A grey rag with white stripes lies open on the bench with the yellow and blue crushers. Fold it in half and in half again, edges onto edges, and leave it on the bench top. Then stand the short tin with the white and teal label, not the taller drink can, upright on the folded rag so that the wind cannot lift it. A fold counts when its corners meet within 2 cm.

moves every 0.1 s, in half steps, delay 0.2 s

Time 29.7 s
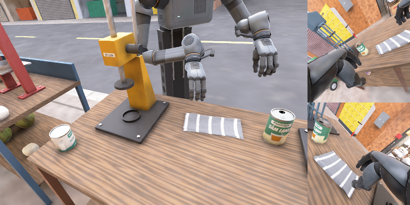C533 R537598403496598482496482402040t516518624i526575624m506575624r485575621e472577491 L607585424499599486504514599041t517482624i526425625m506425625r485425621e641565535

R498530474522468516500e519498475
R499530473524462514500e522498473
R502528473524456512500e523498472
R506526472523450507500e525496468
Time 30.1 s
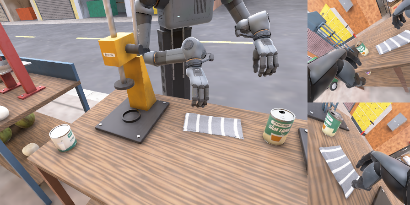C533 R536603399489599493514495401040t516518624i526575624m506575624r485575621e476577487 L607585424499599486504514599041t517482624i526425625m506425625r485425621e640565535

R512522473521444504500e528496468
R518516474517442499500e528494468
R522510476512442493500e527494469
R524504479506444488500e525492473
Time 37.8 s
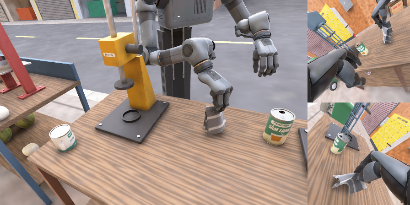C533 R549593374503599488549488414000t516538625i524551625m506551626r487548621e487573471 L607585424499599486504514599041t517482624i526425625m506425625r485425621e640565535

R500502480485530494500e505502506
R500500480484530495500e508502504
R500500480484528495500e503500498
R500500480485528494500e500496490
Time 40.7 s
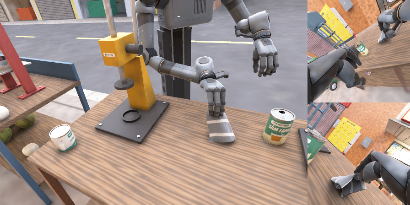C533 R549600377498580440497440420000t515538625i524551625m506551626r487548621e482577483 L607585424499599486504514599041t517482624i526425625m506425625r485425621e641565535

R502542554
R501544553
R499542551
R502538554
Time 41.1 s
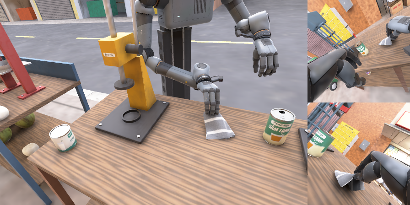C533 R550608389498576435498435424000t515538625i524551625m506551626r487548621e478578491 L607586424499599486504514599041t517482624i526425625m506425625r485425621e640565535

R502534554
R502524544
R502514529
R501508514
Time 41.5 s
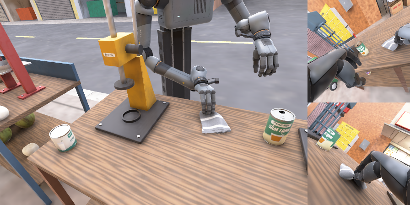C533 R550617402498576435498435424000t515538625i524551625m506551626r487548621e476578498 L607585424499599486504514599041t517482624i526425625m506425625r485425621e641565535

hold
hold
hold
R500498500
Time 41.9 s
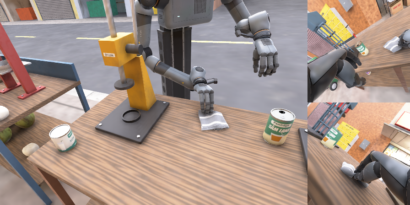C533 R550619405498576435498435424000t515538625i524551625m506551626r487548621e476578499 L607585424499599486504514599041t517482624i526425625m506425625r485425621e641565535

Rt506535482i498481491m500490493r500502501
Rt503515493i500498498m500504498r499512502
Rt502489499i501516500m500514499r498523502
Rt501479500i502522500m500517500r498524501
Rt501475500i502522499m500514499r499515499
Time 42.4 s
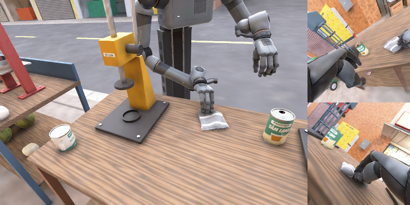C533 R550618405498576435498435424000t516540623i524555625m506557625r486559622e476578499 L607585424499599486504514599041t517482624i526425625m506425625r485425621e640565535

Rt500486500i501512499m500512499r499507498
Rt500491500i500504500m500507500
hold
Rt500492501i500499500
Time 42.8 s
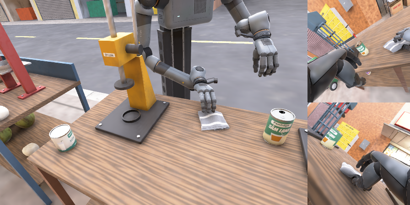C533 R550618405498576435498435424036t517523623i526576625m506574624r485575621e476578499 L607585424499599486504514599041t517482624i526425625m506425625r485425621e640565535

Rt500491501
Rt500491501
Rt500490501
R500502500
Rt500490501
R499498506503500500500t500490501
R499490516506500501500
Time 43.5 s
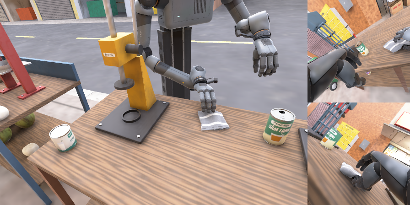C533 R550617404498576435498435424038t517520623i526575625m506575625r485575621e476578499 L607585424499599486504514599041t517482624i526425625m506425625r485425621e640565535

R500480523507500499500t499491501
R501468530509500498500t499495500
R501464530507500499500t500504500
R502474522506500501500t500507500
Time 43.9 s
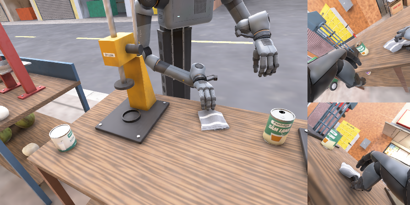C533 R550615407498578438498438422047t517512624i526575625m506575625r485575621e475578502 L607586424499599486504514599041t517482624i526425625m506425625r485425621e640565535

R501486512t500507500
R500494503503500500500
hold
hold
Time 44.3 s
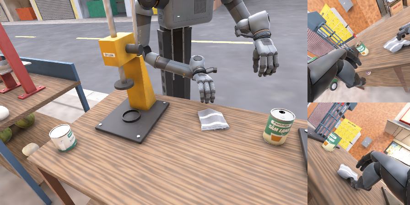C533 R550609412498581442498441419042t517517624i526575625m506575625r485575621e475578507 L607585424499599486504514599041t517482624i526425625m506425625r485425621e641565535

hold
R500496500e495496494 L500496500
R500484500e495484494 L500484500e500484500
R500468500e499468498 L500468500e500468500
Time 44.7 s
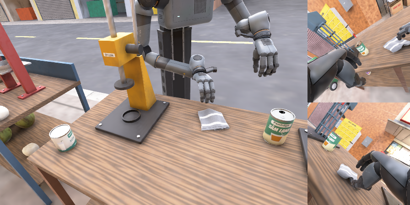C533 R550609412498581442498442419041t517518624i526575625m506575625r485575621e474578506 L607585424499599486504514599041t517482624i526425625m506425625r485425621e641565535

R501454502e498458501 L500454500e502458499
R501446502e500456503 L500446500e503456498
R500450500e498458501 L500450500e502456499
R500456500e498458501 L500456500e500458500
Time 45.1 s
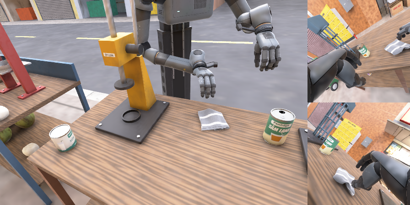C533 R550600412498581442498442419041t517518624i526575625m506575625r485575621e474570506 L607576424499599486504514599041t517482624i526425625m506425625r485425621e641556535

R500460500e498458501 L500460500e500458503
R500464500e500458500 L500464500e498458504
R500476500e499464498 L500476500e496466505
hold
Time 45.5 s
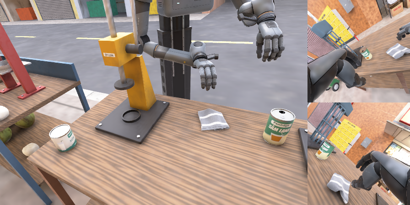C533 R550591412498582442498442419041t517518624i526575625m506575625r485575621e474561506 L607567424499599486504514599041t517482624i526425625m506425625r485425621e641547535

hold
L500502500
hold
hold
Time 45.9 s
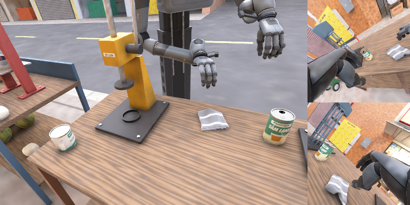C533 R550590412498581442498442419041t517518624i526575625m506575625r485575621e474558506 L607566424499599486504514599041t517482624i526425625m506425625r485425621e640545535

R484504518500498500500t500496499i500504500m500504499r500504500
R464510538502496499500t500491499i501510500m500510499r499510500
R445516556503494500500t500486500i501515500m500515500r499515500 L498498501
R433520567503494500500t500483500i502517500m500517500r499516500
R430522572503494500500t500484500i502517500m500517500r499514500
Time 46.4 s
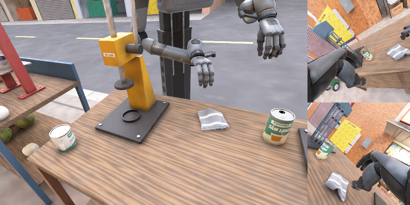C533 R545591418500582443499443418053t517512623i527582625m506582624r484582621e466556512 L607566424499599486504514599041t517482624i526425625m506425625r485425621e640545535

R430522572503494500500t500483498i501513499m500517500r499516500
R431522574504492499500
R430520572506492501500i501505499e422436527
R427518572506494501500r500503500e428432521
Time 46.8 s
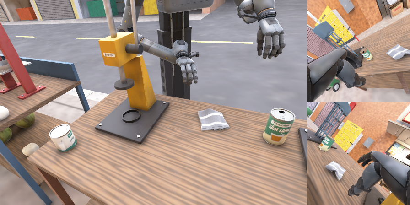C533 R530596433502583445504445417096t516491623i529602624m506604625r482603621e449545522 L607566424499599486504514599041t517482624i526425625m506425625r485425621e640545535

R426516571507498499500
R426512568512510499500
R428506564517522499500
R430500557520528500500
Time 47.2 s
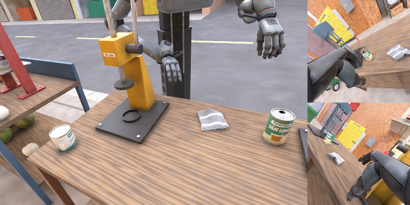C533 R513599449504586449506449414096t516487622i529606623m506607625r482607621e435530527 L607566424499599486504514599041t517482624i526425625m506425625r485425621e640545535

R431496548520530500500
R429496540520530500500
R429498532517528499500
R427500529502526503500e492464519
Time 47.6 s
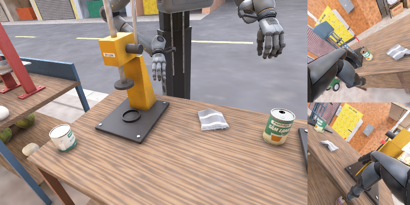C533 R498599462496593463487462408096t516487622i529606623m506607625r482607621e432519536 L607566424499599486504514599041t517482624i526425625m506425625r485425621e640545535

R425504528485524509500e488476501
R420506524476522511500e489486489
R415508518475522510500e494492495
R408508506475522510500
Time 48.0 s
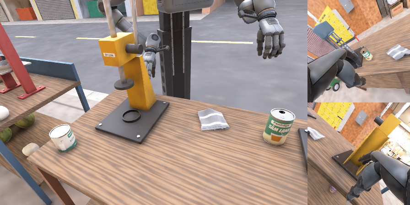C533 R483600467488593464472462412096t516487622i529606623m506607625r482607621e430513538 L607566424499599486504514599041t517482624i526425625m506425625r485425621e640545535

R403504492477522510500
R404500474485518507500
R408496457494514502500
R413492441506508498500
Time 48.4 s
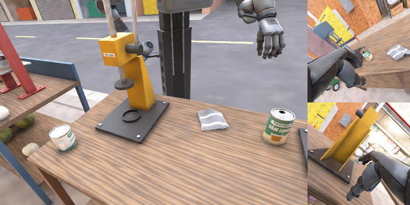C533 R463600468475583451462445426096t516487622i529606623m506607625r482607621e429511538 L607566424499599486504514599041t517482624i526425625m506425625r485425621e640545535

R420488430514504492500e466452453
R425486427515502491500e467448447
R429486426514502492500e473454450
R429488426512502493500
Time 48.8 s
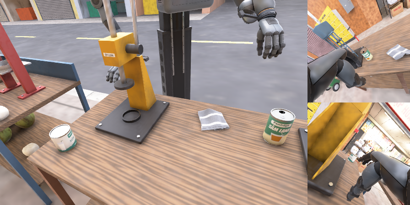C533 R443599456473585454456447427096t516487622i529606623m506607625r482607621e423504531 L607566424499599486504514599041t517482624i526425625m506425625r485425621e640545535

R428486424512502493500e486468463
R427486422512502493500e488470461
R429486421515502493500e489472453
R435488419515502493500e490474442
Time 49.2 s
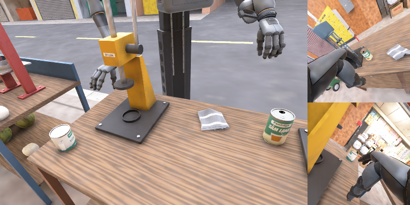C533 R426597438479591464452459423096t516487622i529606623m506607625r482607621e418493519 L607566424499599486504514599041t517482624i526425625m506425625r485425621e640545535

R441488414514502492500e493478439
R448490407514502492500e496486427
R453492404514504492500e500490422 Le501502502
R461492401514504492500e504496421 Le501502502
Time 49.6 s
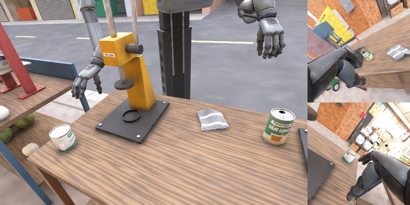C533 R413595422484595474449469420096t516487622i529606623m506607625r482607621e417489510 L607566424499599486504514599041t517482624i526425625m506425625r485425621e640545535

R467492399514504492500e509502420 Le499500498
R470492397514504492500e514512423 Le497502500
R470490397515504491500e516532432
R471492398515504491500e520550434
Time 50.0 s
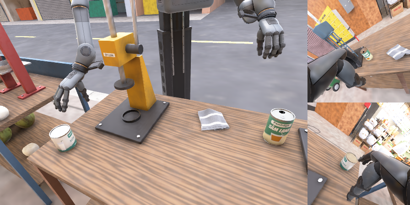C533 R404594398491599486444484418096t516487622i529606623m506607625r482607621e418490488 L607566424499599486504514599041t517482624i526425625m506425625r485425621e640545535

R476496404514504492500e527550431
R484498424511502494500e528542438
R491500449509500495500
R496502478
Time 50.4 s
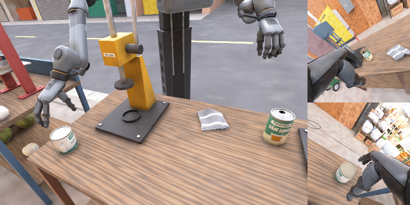C533 R398592377499600497442497419096t517487622i529606623m506607625r482607621e424499474 L607566424499599486504514599041t517482624i526425625m506425625r485425621e640546535

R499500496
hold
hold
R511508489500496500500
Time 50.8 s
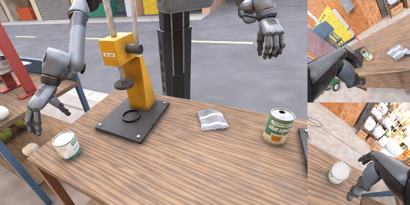C533 R398593372501600500442500419096t517487622i529606623m506607625r482607621e426501471 L607566424499599486504514599041t517482624i526425625m506425625r485425621e640546535

R524516476500490500500
R532522470500486503500
R534528469500486503500
R526540478500490500500
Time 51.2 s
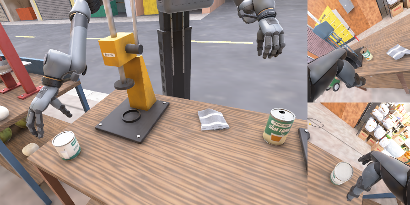C533 R401595369500600500446500416096t517487622i529606623m506607625r482607621e428505468 L607566424499599486504514599041t517482624i526425625m506425625r485425621e640546535

R513550487
R504558495500498500500
R500556497
R500544500
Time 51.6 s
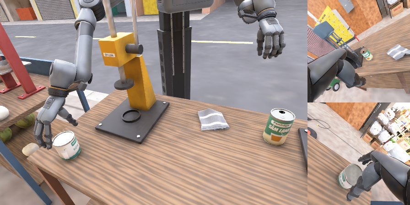C533 R406604365500600500451500413096t517487622i529606623m506607625r482607621e434514464 L607566424499599486504514599041t517482624i526425625m506425625r485425621e640546535

R500528500
R500512500
hold
hold
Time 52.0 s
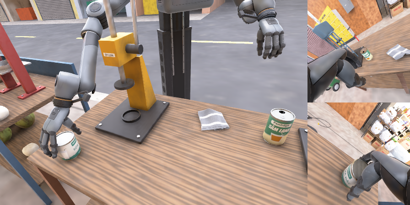C533 R406613365500600500452500412096t517487622i529606623m506607625r482607621e438520461 L607566424499599486504514599041t517482624i526425625m506425625r485425621e640546535

Rt500503501m500497500r500497500
Rt500508502m500491500r501491500
Rt500512502m500488500r501489500
Rt500511501m500488500r501489500
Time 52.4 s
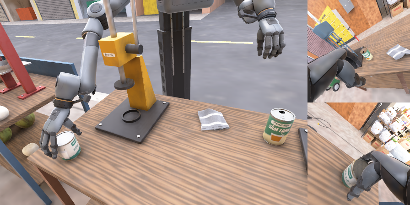C533 R406613365500600500452500412096t517489622i529606623m506605625r482605621e438520461 L607566424499599486504514599041t517482624i526425625m506425625r485425621e640546535

Rt500511500m500488500r501489500
Rt500509499m500488500r501489500
Rt500510499m500488500r501489500
Rt500507500m500502500r501489500
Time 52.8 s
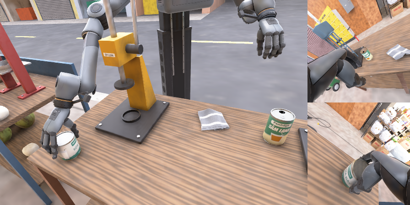C533 R406613365500600500452500412076t517505624i529606623m506589625r484588621e438520461 L607566424499599486504514599041t517482624i526425625m506425625r485425621e640546535

R501500502t501514500i499492503m500497500r499507500
Rt501528497i499484504m500493499
R500494500t503538493i499478504m500487498
R500470500i499483503m500486498
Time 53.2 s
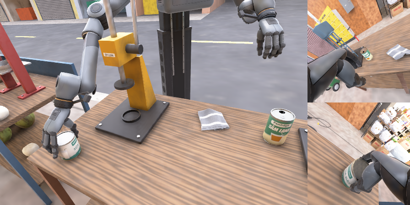C533 R406613365500600500452500412071t517508624i529602625m506589625r484589622e438520462 L607566424499599486504514599041t517482624i526425625m506425625r485425621e640546535

R500440503t504539492i499486503m500483498r500498500
R499422511t504539491i500490502
R502422519i500488502e457434529
R503450513e474454515
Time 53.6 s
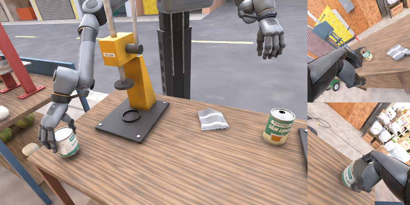C533 R406603366500600500452500412068t515508624i528598626m506588625r484590621e432512466 L606566424499599486504514599041t517482624i526425625m506425625r485425621e640546535

Re492482503
hold
hold
R501480524502502499500
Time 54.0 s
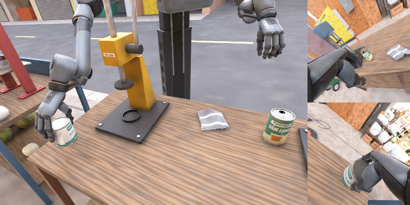C533 R406598367500600500452500412067t515509624i528596626m506588625r484589621e428507468 L607566424499599486504514599041t517482624i526425625m506425625r485425621e640546535

R502460552
R499444574503504498500t505539491i500490502
R502438587505506496500
R503436592506506495500
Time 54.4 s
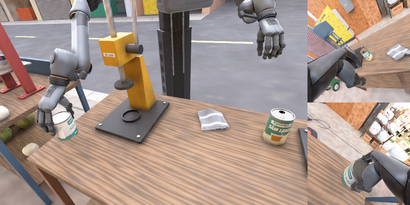C533 R406591376501600501450502413067t515509624i528596626m506588625r484589621e423496475 L607566424499599486504514599041t517482624i526425625m506425625r485425621e640545535

R507440591506504495500
R513446589506504495500t506539491i500486502
R520454591508504497500e549374488
R526464599509504495500e537406512
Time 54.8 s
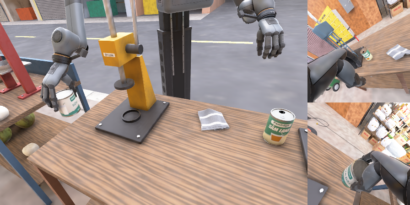C533 R406579395503600504446505416068t516509624i528597626m506588625r484589621e425465478 L606566424499599486504514599041t517482624i526425625m506425625r485425621e640545535

R531470605506504495500i500491502e524428534
R542490606505500496500e513452543
R556508598503494498500e505474542
R564520589502492499500t504539491i500487502e501488530
